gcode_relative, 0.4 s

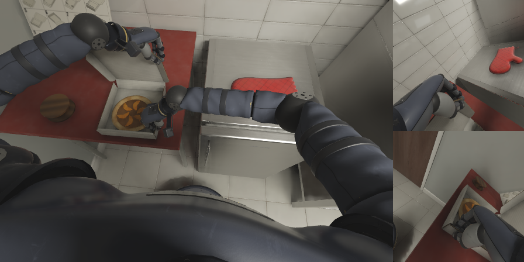R 366 221 897, 0 0 -100, -10 99 0, 0, tips 15 40 124, 20 52 125, 3 52 126, -13 52 121, -28 51 110. L 535 216 1088, 14 -20 -97, -89 40 -21, 0, tips 15 -39 124, 21 -51 125, 4 -52 125, -12 -52 121, -27 -48 108. Base. Head 11 66. Camera 109 11 1523, 40 7 -91, 18 -98 0

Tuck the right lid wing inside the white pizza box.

T1 G91 G1 X0.0 Y0.0 Z0.0 A0.0 B0.0 C0.0 S0.1
T1 M100 (index) 0.2 1.2 0.1
T1 M100 (middle) 0.5 1.4 0.5
T2 G91 G1 X-5.7 Y4.2 Z-1.4 A4.0 B1.1 C-15.3 S0.0
